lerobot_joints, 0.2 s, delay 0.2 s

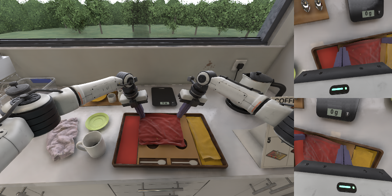R joints 70 34 -70 64 83 -80 26, 599 -217 40, 8 26 -96, 0 -97 -26, 1. L joints 82 6 -93 47 -85 68 -145, 611 -3 38, 8 -27 -96, -9 -96 26, 2. Torso joints 404. Base. Head -3 39. Camera 155 -5 534, 78 -4 -63, -5 -100 0
{"right_j1.pos": 70.1, "right_j2.pos": 34.5, "right_j3.pos": -69.9, "right_j4.pos": 64.1, "right_j5.pos": 83.3, "right_j6.pos": -79.7, "right_j7.pos": 26.3, "right_grip.pos": 1, "left_j1.pos": 81.7, "left_j2.pos": 5.6, "left_j3.pos": -93.2, "left_j4.pos": 47.4, "left_j5.pos": -84.6, "left_j6.pos": 67.5, "left_j7.pos": -144.7, "left_grip.pos": 1, "t1.pos": 403.9, "forward.pos": 0.0, "left.pos": 0.0, "turn_left.pos": 0.0, "pan.pos": -3.0, "tilt.pos": 39.0}

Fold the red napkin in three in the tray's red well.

{"right_j1.pos": 69.0, "right_j2.pos": 35.7, "right_j3.pos": -69.2, "right_j4.pos": 63.3, "right_j5.pos": 83.0, "right_j6.pos": -77.9, "right_j7.pos": 26.1, "right_grip.pos": 0, "left_j1.pos": 80.9, "left_j2.pos": 2.7, "left_j3.pos": -93.3, "left_j4.pos": 43.9, "left_j5.pos": -85.5, "left_j6.pos": 65.7, "left_j7.pos": -145.1, "left_grip.pos": 0, "t1.pos": 403.9, "forward.pos": 0.1, "left.pos": 0.0, "turn_left.pos": 0.0, "pan.pos": -3.1, "tilt.pos": 39.0}
